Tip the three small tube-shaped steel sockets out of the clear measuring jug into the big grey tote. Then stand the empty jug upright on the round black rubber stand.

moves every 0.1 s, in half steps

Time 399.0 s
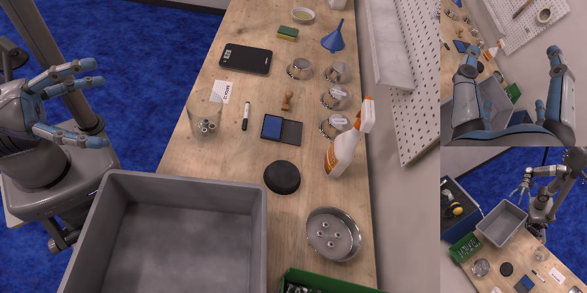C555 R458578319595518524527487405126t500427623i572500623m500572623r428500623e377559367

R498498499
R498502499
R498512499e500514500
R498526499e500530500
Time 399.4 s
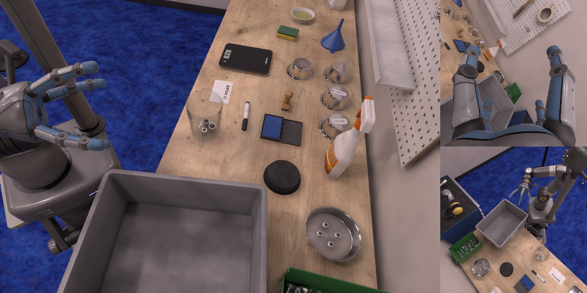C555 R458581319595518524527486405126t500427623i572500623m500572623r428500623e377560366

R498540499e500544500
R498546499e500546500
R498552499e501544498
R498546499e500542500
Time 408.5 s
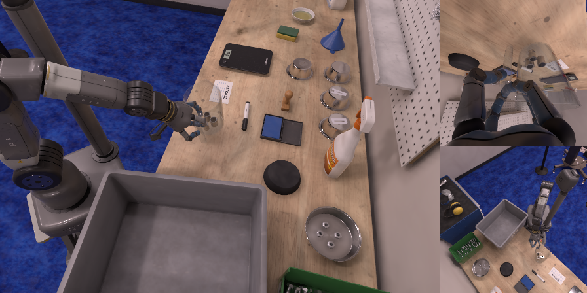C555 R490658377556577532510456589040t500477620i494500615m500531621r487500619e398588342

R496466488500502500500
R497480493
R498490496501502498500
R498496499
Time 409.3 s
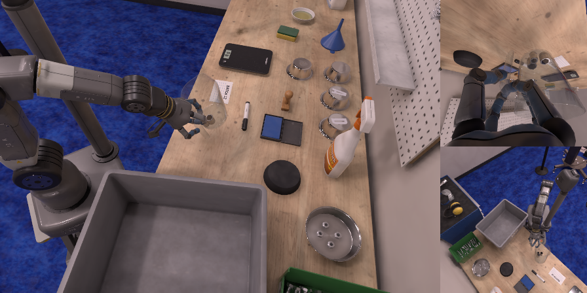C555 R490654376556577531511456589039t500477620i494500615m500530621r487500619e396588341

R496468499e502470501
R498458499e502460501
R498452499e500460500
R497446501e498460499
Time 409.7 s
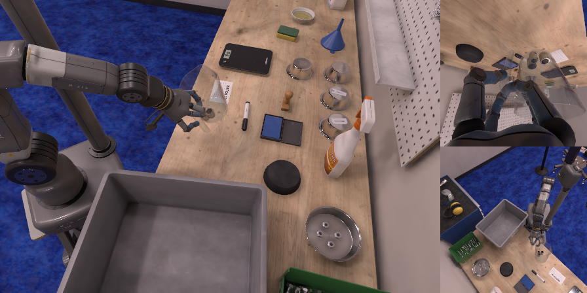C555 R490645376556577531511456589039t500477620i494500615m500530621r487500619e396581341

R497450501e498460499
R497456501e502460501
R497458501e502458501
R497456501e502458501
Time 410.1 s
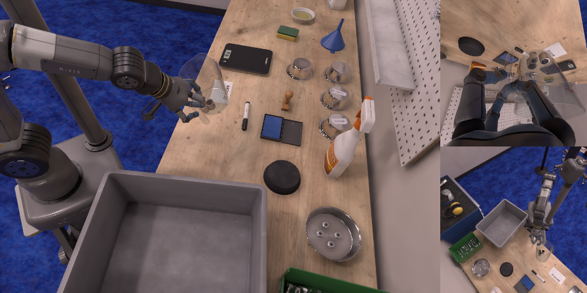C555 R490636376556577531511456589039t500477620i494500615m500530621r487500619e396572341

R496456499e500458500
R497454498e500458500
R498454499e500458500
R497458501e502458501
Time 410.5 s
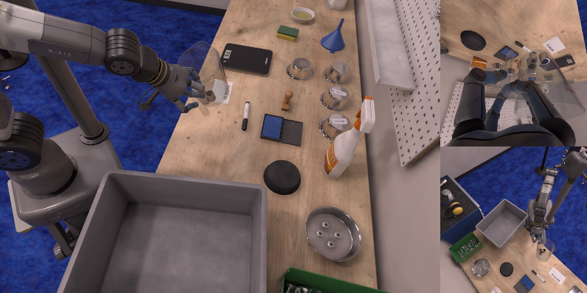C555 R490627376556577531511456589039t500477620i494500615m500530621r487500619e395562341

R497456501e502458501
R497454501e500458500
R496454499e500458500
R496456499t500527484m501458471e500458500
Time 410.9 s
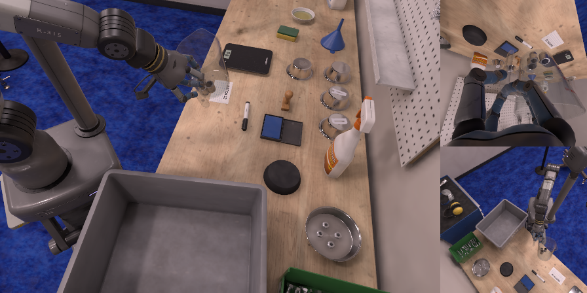C555 R490617376556577531511456589039t500477620i494500615m500530621r487500619e395553341

R498454499e502458501
R498456499e502458501
R497462501e502458501
R496472499e506460502
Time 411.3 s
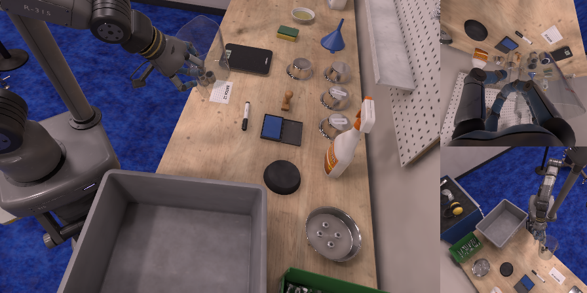C555 R490609376556577531511456589039t500477620i494500615m500530621r487500619e396544341

R496484499e504476501
hold
hold
hold
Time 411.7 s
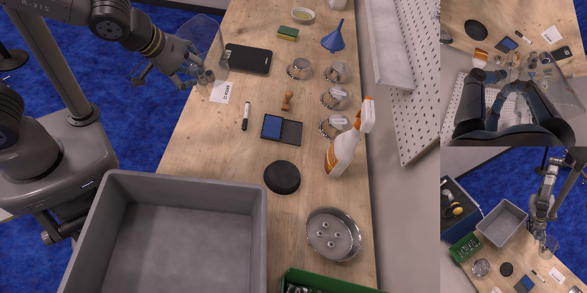C555 R490608376556577531511456589039t500477620i494500615m500530621r487500619e396541341

hold
hold
R495492485500502500500
R493492467497506501500
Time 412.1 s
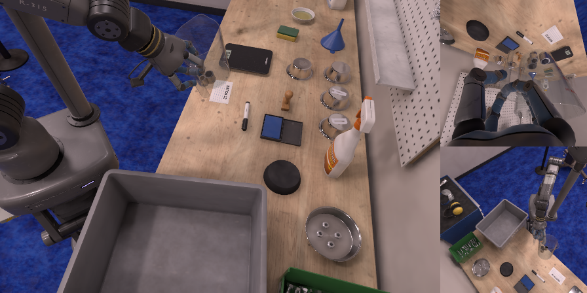C555 R490608375556577530511457589039t500477620i494500615m500530621r487500619e396541341

R487490439493510500500
R485488414490516501500
R482488400486518503500
R481488394486518503500
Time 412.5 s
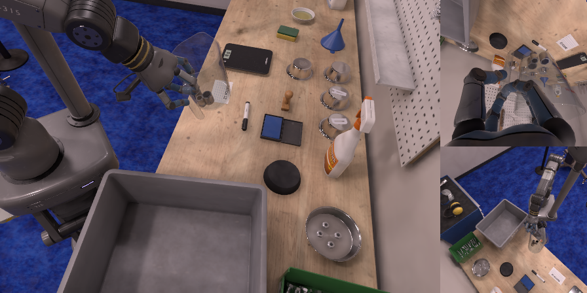C555 R487606355558580516523466591039t500477620i494500615m500530621r487500619e390541339

R482488393485520505500t500526485m501458470
R482490393484520506500
R482490393484520506500
R480492391484520506500
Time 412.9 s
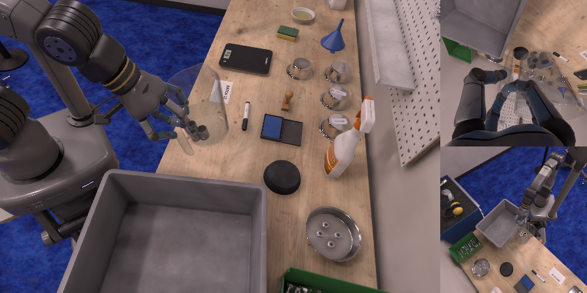C555 R484605331555583498537478590039t500477620i494500615m500529621r487500619e387541339

R481496394481520507500
R481498394479522510500
R481502394478522512500
R480506396477522513500
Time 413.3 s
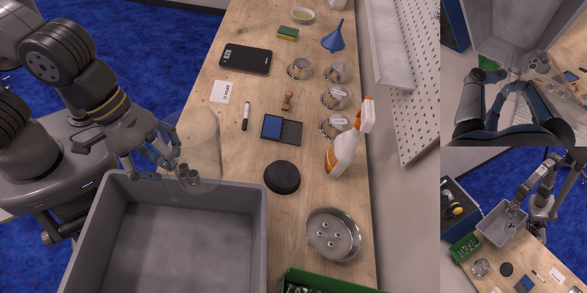C555 R480606307547585477552495585039t500477620i494500615m500529621r487500619e389541339

R480512403475520517500
R481520416472518517500
R482526433471516519500
R482532450471516522500
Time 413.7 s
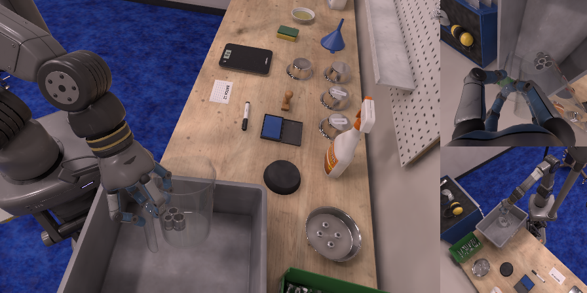C555 R477612290530584454561520576039t500477620i494500615m500529621r487500619e397541336

R484538466472514525500
R487540480472510525500
R488542492472506525500
R489540502473504523500
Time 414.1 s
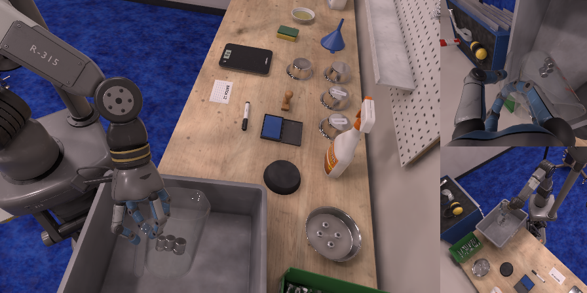C555 R474621285511576436560547565039t500477620i494500615m500529621r487500619e408544334

R489538510473504523500
R488534514472502525500
R491530518471500526500
R491528521474500526500
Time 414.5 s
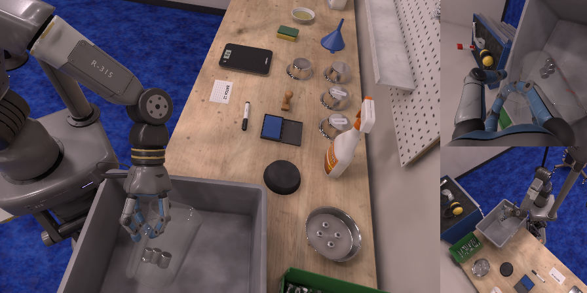C555 R472629288496561421550570552039t500477620i494500615m500529621r487500619e421549336

R492524523474500526500
R491518525474498526500
R491514525474498526500
R491510525472498525500
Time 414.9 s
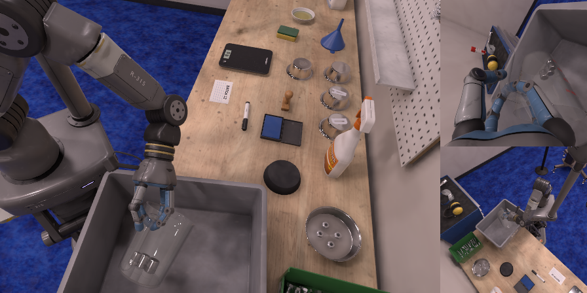C555 R471633293487542410534587536039t500476621i494500615m500529621r487500619e432556341

R491506525471498526500
R491502525472496527500
R492498523474496526500
R492496523472496525500
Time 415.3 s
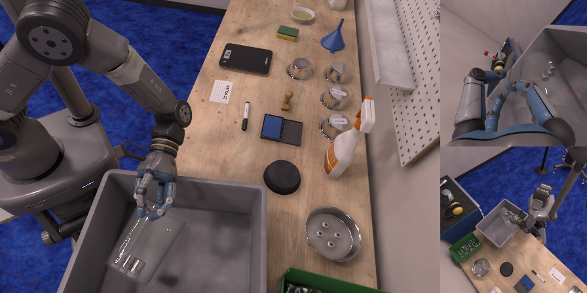C555 R470633298484523404517596520039t500476621i494500615m500528620r487500619e440564346

R493492522472496525500
R491488521472496525500t500528484m501460472
R490484519469494525500
R492482519469494525500
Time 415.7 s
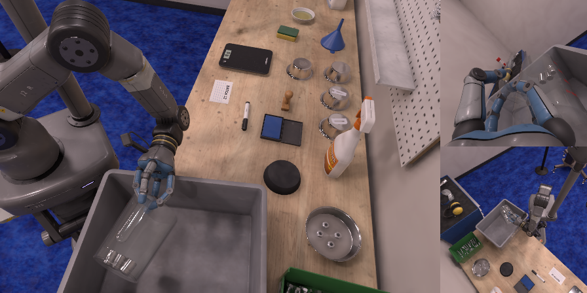C555 R468630303486495401496600496039t500475622i494500615m500528620r487500619e445572351

R492480516473496523500
R493480514474496521500t500529483m501461473
R492484512479496517500
R495488508486498510500
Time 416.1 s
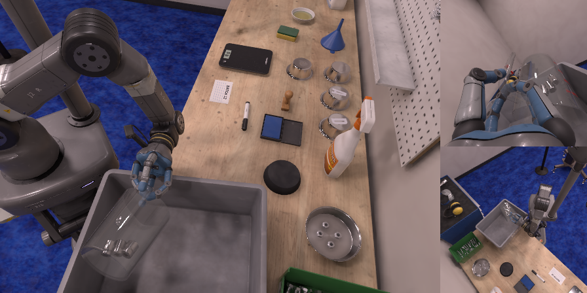C555 R468627306491477403483596479039t500475622i494500615m500528620r487500619e447576354

R496492502
R497494501496500502500
hold
hold
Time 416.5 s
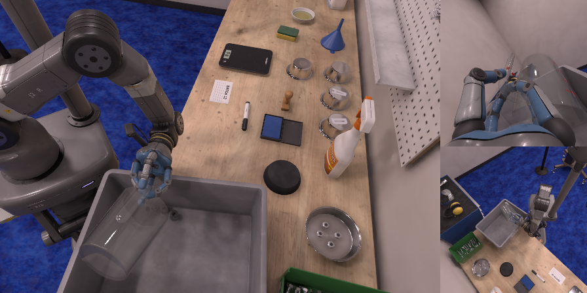C555 R468626306491475404482596477039t500475622i494500615m500527620r487500619e447577354

hold
hold
Rt500530482m501462474
hold
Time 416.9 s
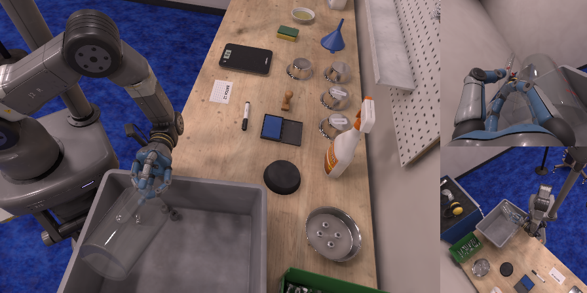C555 R468626306491475404482596477039t500475622i494500615m500528620r487500619e447577354

R497488501502500497500
R498474503508502491500
R496454509517502485500
R494440513524504482500
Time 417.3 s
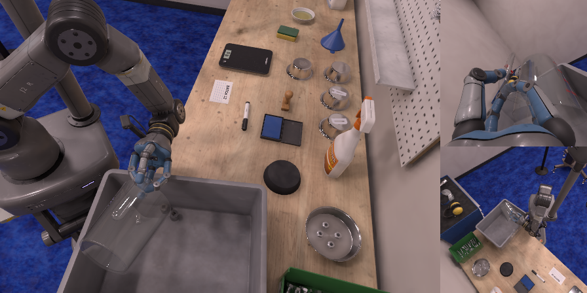C555 R467620307488486402490599487039t500475622i494500615m500528620r487500619e443570354

R492438516526504479500
R490440519527504477500
R487444520528502475500
R486450522528502475500
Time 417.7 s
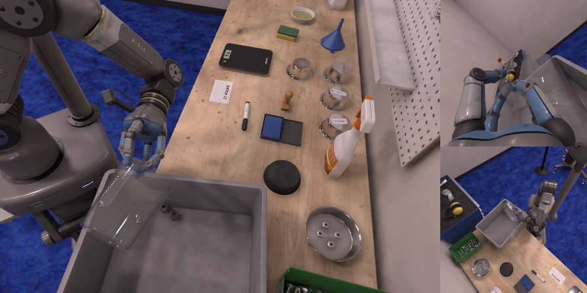C555 R465608312486510402507599509039t500475622i494500615m500528620r487500619e429556352

R483456522528504475500
R483460522526504474500
R485464523526502474500
R485468523528502475500
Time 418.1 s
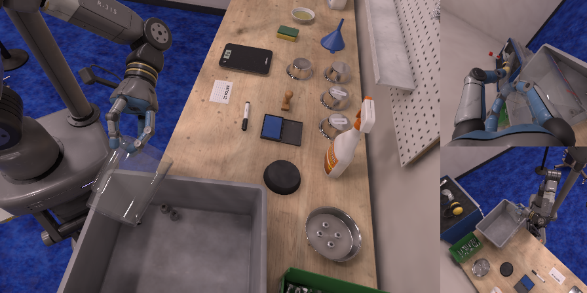C555 R462601317488533407526592530039t500475622i494500615m500528620r487500619e416547349

R483474522528502475500
R485478523526502474500
R486482525526502474500m501462475
R491486525528502475500
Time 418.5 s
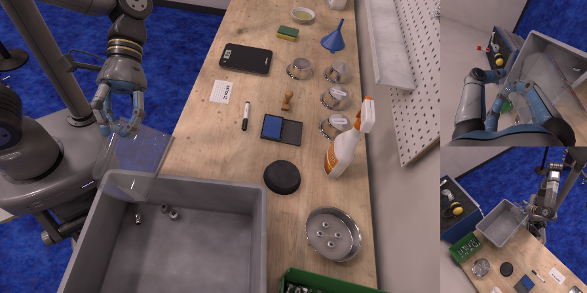C555 R460597323496554416542577547039t500475622i494500615m500528620r487500619e404543346

R494490524528504475500
R497494527528506475500
R502500525528506475500
R510506525528506475500
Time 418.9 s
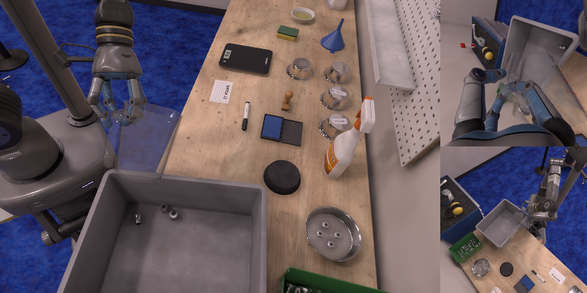C555 R460598329504571430557556560039t500475622i494500615m500528620r487500619e397541343

R520512525530510476500
R530518524529512478500
R545526522530512479500
R561534521529512481500
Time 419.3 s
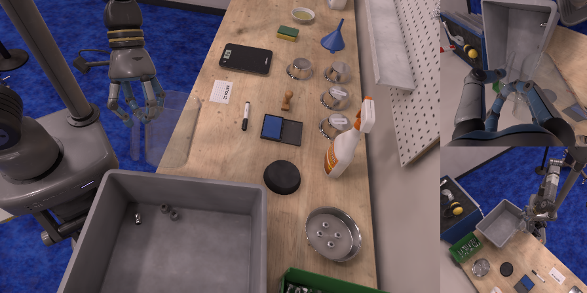C555 R469603335511584446570532564039t500475622i494500615m500528620r487500619e399541342

R574542518528514483500
R584548514527514484500
R591552512526514486500
R590552509523512487500
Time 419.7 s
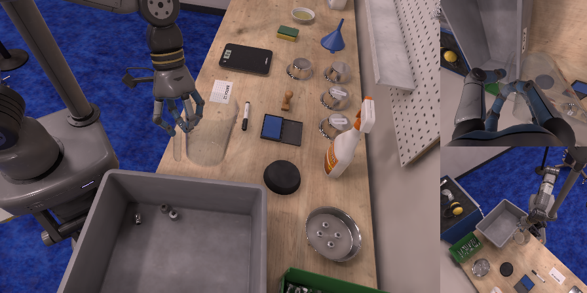C555 R486613338514591460578514561039t500475622i494500615m500528620r487500619e413545345

R591554507519510489500
R590556504518510490500
R590558504517510492500
R590558502515508491500
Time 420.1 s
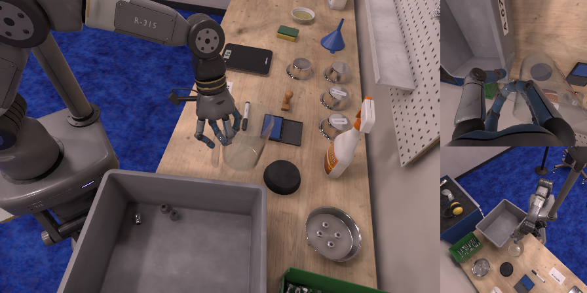C555 R509627340517595473584500555039t500475622i494500615m500528620r487500619e431555345

R587560502515506491500t500530481m501462476
R584562500514506490500
R582568499511506490500
R579572499511506490500
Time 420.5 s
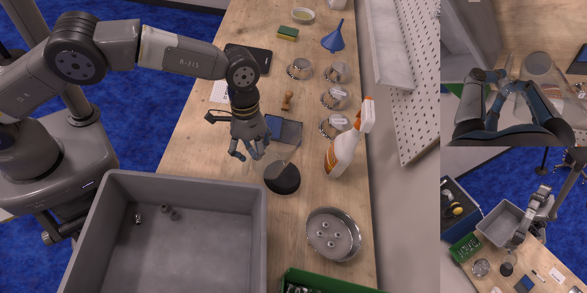C555 R526640340521596480586491550039t500475621i494500615m500528620r487500619e447572345

R567572501508504491500
R552570501505502492500
R531554501503502492500
R512536500
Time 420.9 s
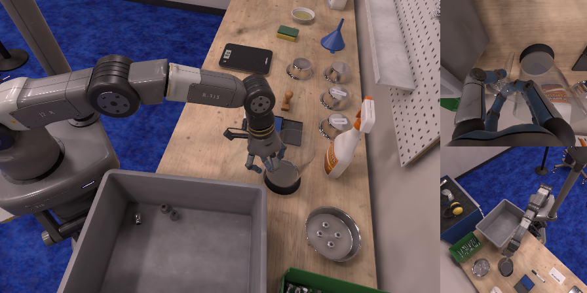C555 R538656341525595484587485547039t500476621i494500615m500528620r487500619e455592344

R502520501
R497508501
R497500501
R497498501501500498500
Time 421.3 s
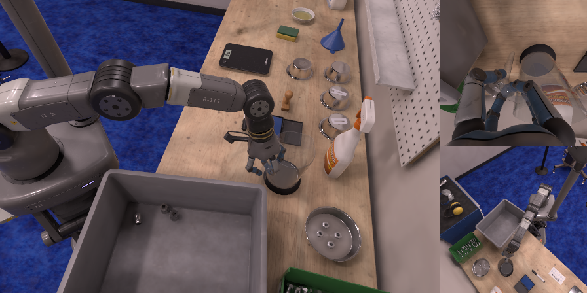C555 R539658341526595484587484547039t500476621i494500615m500528620r487500619e456595344

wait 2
R497500501t500523487i480500478m501468483r527500478
Rt500508497i492500494m500488497r511500495
Rt500499500i501500500m500501500r499500500
Rt500497500i503500500m500503500r497500500
Rt500496500i505500500m500504500r496500499
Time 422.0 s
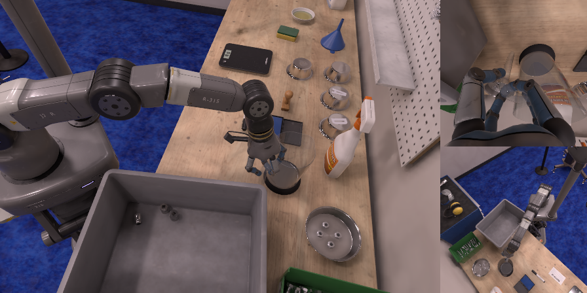C555 R539658341526595484587484547045t500473621i495500615m500531621r485500620e456594344

Rt500481501i532500506m500518502r478500502
Rt500475501i545500508m500528501r471500503
Rt500483501i544500507r473500503
Rt500495501i530500503m500509500
